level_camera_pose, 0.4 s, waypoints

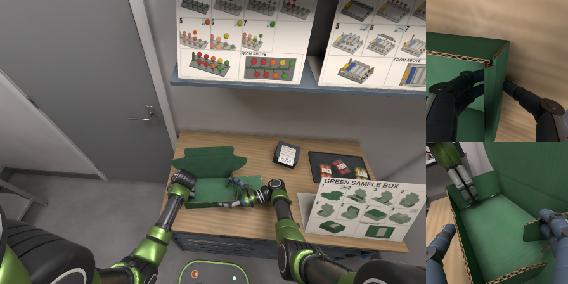R 63 881 360, -85 35 38, 43 6 90, 121, tips 0 -69 146, 12 67 147, -12 71 146. L -130 922 357, 22 97 13, -97 23 -2, 19, tips 0 15 142, 12 -22 147, -12 -21 147. Base. Head 5 53. Camera 1832, 0 80 60, 100 0 0
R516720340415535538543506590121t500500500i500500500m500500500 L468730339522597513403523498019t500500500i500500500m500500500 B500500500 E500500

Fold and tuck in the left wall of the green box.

R515713339413537533536504593119t500502500i500499500m500495501 L467730339522597513403522498002t500487495i500520493m500518493
